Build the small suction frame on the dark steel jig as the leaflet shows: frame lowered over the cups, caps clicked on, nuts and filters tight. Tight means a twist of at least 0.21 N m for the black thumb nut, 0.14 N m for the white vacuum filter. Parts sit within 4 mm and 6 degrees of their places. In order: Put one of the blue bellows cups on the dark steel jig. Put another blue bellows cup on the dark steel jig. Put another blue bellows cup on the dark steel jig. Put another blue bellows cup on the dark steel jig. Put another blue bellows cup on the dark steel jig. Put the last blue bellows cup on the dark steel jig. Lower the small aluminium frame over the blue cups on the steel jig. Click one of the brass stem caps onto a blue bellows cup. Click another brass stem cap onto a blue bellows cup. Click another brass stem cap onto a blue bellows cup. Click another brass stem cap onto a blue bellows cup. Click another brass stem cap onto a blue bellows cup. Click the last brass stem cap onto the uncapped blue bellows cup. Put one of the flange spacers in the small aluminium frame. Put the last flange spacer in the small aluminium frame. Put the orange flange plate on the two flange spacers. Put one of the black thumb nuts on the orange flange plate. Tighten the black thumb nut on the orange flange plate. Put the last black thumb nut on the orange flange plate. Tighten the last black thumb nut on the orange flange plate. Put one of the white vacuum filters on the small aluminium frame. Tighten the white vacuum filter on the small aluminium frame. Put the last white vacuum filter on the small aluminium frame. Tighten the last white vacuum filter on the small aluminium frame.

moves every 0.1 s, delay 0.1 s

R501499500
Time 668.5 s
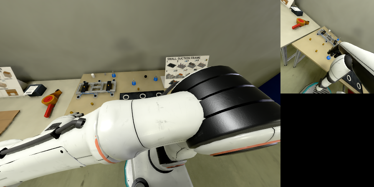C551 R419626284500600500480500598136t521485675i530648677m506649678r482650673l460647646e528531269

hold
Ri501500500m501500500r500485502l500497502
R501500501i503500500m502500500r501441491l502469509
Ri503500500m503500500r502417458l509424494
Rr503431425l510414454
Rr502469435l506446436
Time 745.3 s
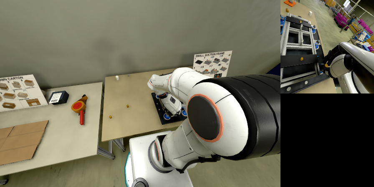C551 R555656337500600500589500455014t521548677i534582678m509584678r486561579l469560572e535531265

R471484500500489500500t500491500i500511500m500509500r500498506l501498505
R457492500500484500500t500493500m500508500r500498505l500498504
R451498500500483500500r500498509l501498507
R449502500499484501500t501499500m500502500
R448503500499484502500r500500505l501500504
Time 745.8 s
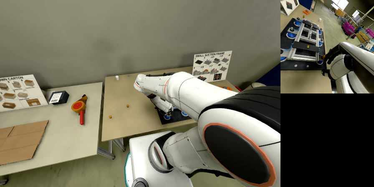C551 R536652337502600501597498477031t521540677i534593678m509593678r486558588l469557579e538531261

R448502499499484502500r500500503l501500502
R451501499500484502500r500500503l500500502
R451501500500484503500l500500502
R449501500499484503500r500500502l500500502
R447501499499484502500
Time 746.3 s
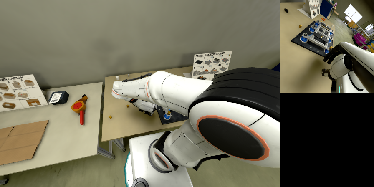C551 R508653337502600501600498507032t521540677i534593678m509593678r486557593l469556583e536531268

R447501497499484502500l501499501
R448502497499484502500l501499501
R448502498499484502500
R448503498499484502500
R448503497500484502500
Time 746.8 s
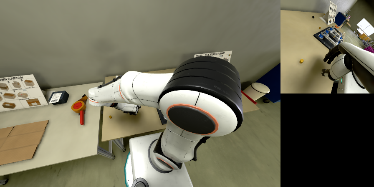C551 R480653336502600500593498536032t521540677i534593678m509593678r486557594l470555585e525531276

R448502498500484502500
R448502499499484502500
R450506500499483502500
R453511500500483502500
R461516499500484502500
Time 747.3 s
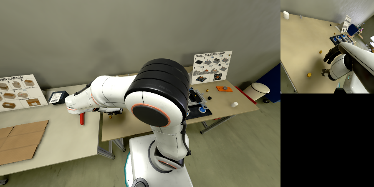C551 R449657335502600500576498565032t521540677i534593678m509593678r486557594l470555585e507536280

R472518499500488502500
R484514499500492502500
R494506500
R500501500
hold
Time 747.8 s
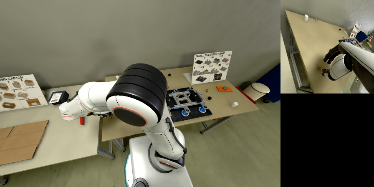C551 R441663334501600500567499574032t521540677i534593678m509593678r486557594l470555585e501538281

hold
R500509500
R499519500
R499526500
R500527500t500503500i500496500m500497500
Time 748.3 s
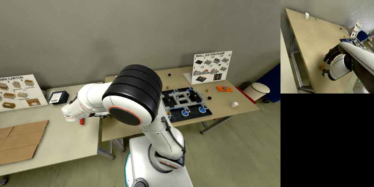C551 R440670335501600500567499574032t521540677i534593678m509593678r486557594l470555585e497540282

R501520500t500505500i500494500m500495500
R502512500t500505500i500494500m500495500
Rt500505500i500494500m500495500
R502501499t500504500i500494500m500495500
Rt500504500i500493500m500495500
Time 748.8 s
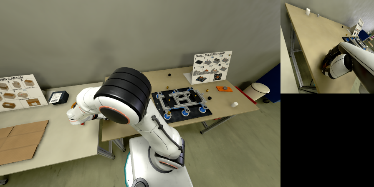C551 R440676335500600500567500574017t522547677i534584679m509586678r486557594l470555585e494542283

R501499500t500504500i500493500m500495500
Rt500505500i500493499m500495500
Rt499500500i499498499m500495500
Rm500494500
Rt501507498i499495499m500498499r500500499l500500499
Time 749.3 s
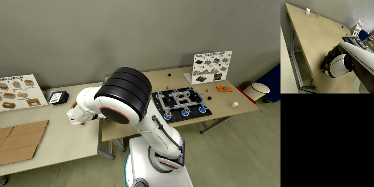C551 R440676335500600500567500574010t521547677i534579678m509579679r486557594l470555585e494542283

R501498500t501514496i499493498m500498497r500500496l501500496
R503491501t501515496i499493498m500498497
R508484504m500496498r500500496l501501496
R523482511t502512497m500495498r500500496l501501496
R538483518i498493498r500500496
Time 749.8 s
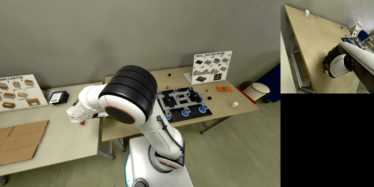C551 R445671337500600500567500574007t520550677i534578678m509580678r486557588l470556579e500539283

R546486522m499494498r500501496l500501497
R546488523t503514496i498492497m499493497r500501496l500501497
R546488523t503515496i498491497r500501496l500501497
R547488523t503516495r500501496l500501497
R547491523
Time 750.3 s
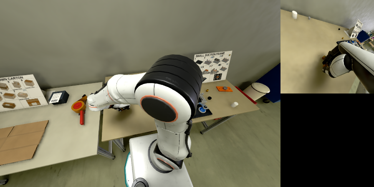C551 R469664350499600499567501574007t521551677i534578679m509579678r486558582l470558574e518533280

R547493523r499502498l500501498
R547492522
R547490522
R547490522i497490496m500493497r500502499
R547490522
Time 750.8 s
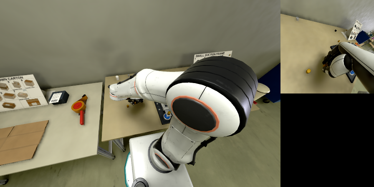C551 R494660362499600499567501574006t521551677i534578679m509579678r486560580l469559572e530531275

R547490522
R548490522
R548489523
R548489523
R547489522
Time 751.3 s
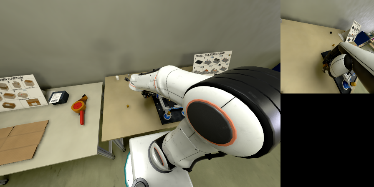C551 R520655375499600499567502574007t521551677i534578679m509579678r486561580l469559572e534531269

R545490521
R545491522
R543494523
R533501518
R521507512
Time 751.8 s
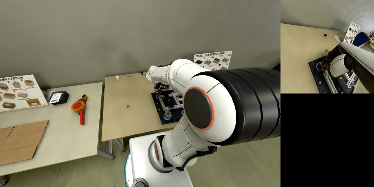C551 R541652386499600499567501574006t521551677i534578679m509579678r486561580l469559572e534531271

R510506506
hold
Rt502513496i498491497m499494497l500501500
Rt502511497i498493498m499496498
R500500500
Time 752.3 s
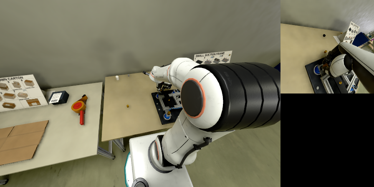C551 R545654388500600500567500574007t521551677i534578679m508579678r486561580l469560572e534531275

Ri498492497
R501501500
R501503501
R501506501
R501509501
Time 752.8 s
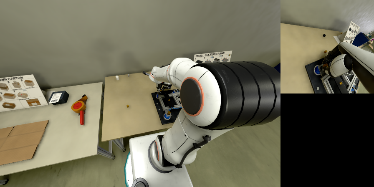C551 R545655388500600500567500574007t521550677i534578679m508579678r486561580l469560572e533531277

R501508500
hold
hold
hold
R500504500
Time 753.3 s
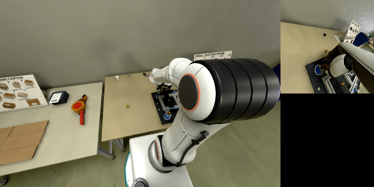C551 R545657389500600500567500574007t521550677i534578679m508579677r486561580l469560572e533531278

R499508499
R500509499
R500507499
R500505499t502512497
R500504499t502514496i498492497m500495498
